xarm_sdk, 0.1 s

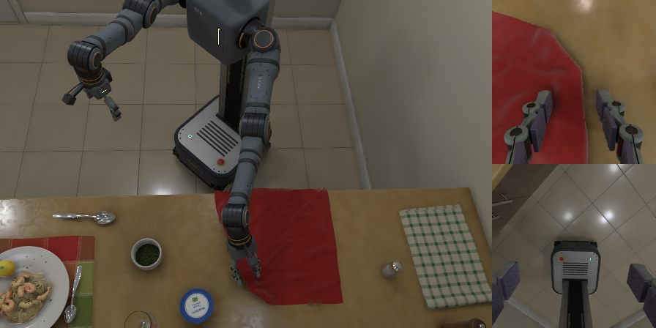R 607 27 231, 0 0 -100, 0 -100 0, 106. L 646 666 32, 25 51 -82, 91 -41 2, 48. Camera 918 759 1295, -39 -24 -89, -66 75 8
right.set_servo_cartesian([606.9, 27.4, 230.8, 179.9, 0.1, 0.0])
right.set_gripper_position(850)
left.set_servo_cartesian([646.3, 665.8, 32.2, 178.5, -34.7, 66.5])
left.set_gripper_position(384)

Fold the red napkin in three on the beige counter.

right.set_servo_cartesian([606.9, 27.2, 230.6, 179.9, 0.2, 0.0])
left.set_servo_cartesian([646.8, 665.7, 27.9, 178.5, -34.6, 66.4])
